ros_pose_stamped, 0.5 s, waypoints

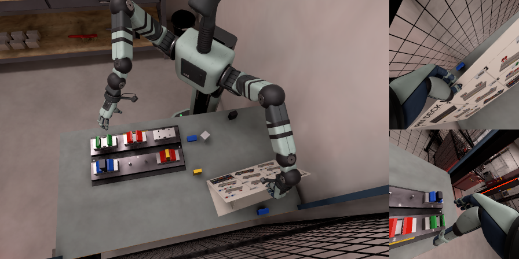R 539 -158 1178, 0 0 -100, 100 0 0, 81, tips 13 -10 103, 18 89 104, 3 90 105, -11 90 102. L 385 581 1136, -32 -38 -87, -48 -72 50, 0, tips 13 -38 101, 18 -47 104, 3 -48 104, -10 -50 102. Base. Camera 766 346 2129, -38 -17 -91, -55 83 8
right_pose: {position: {x: 0.5394, y: -0.1581, z: 1.1780}, orientation: {x: -0.707, y: -0.707, z: 0.002, w: 0.000}}
right_gripper: {position: 0.0806}
right_thumb: {thumb_x: 0.0125, thumb_y: -0.0104, thumb_z: 0.1033}
right_index: {index_x: 0.0177, index_y: 0.0890, index_z: 0.1043}
right_middle: {middle_x: 0.0033, middle_y: 0.0896, middle_z: 0.1053}
right_ring: {ring_x: -0.0105, ring_y: 0.0899, ring_z: 0.1022}
left_pose: {position: {x: 0.3846, y: 0.5806, z: 1.1359}, orientation: {x: 0.922, y: -0.287, z: -0.098, w: 0.239}}
left_gripper: {position: 0.0000}
left_thumb: {thumb_x: 0.0134, thumb_y: -0.0376, thumb_z: 0.1008}
left_index: {index_x: 0.0175, index_y: -0.0467, index_z: 0.1039}
left_middle: {middle_x: 0.0028, middle_y: -0.0484, middle_z: 0.1037}
left_ring: {ring_x: -0.0102, ring_y: -0.0498, ring_z: 0.1017}
base: {forward: 0.0000, left: 0.0000, turn_left: 0.000}

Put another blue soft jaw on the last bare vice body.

right_pose: {position: {x: 0.5390, y: -0.1583, z: 1.1782}, orientation: {x: -0.707, y: -0.707, z: 0.001, w: 0.000}}
left_pose: {position: {x: 0.3484, y: 0.5413, z: 1.1355}, orientation: {x: 0.922, y: -0.286, z: -0.099, w: 0.240}}
left_thumb: {thumb_x: 0.0180, thumb_y: -0.0642, thumb_z: 0.0841}
left_index: {index_x: 0.0165, index_y: -0.0277, index_z: 0.0940}
left_middle: {middle_x: 0.0037, middle_y: -0.0387, middle_z: 0.0995}
left_ring: {ring_x: -0.0098, ring_y: -0.0457, ring_z: 0.1001}
base: {forward: 0.0001, left: 0.0000, turn_left: 0.000}
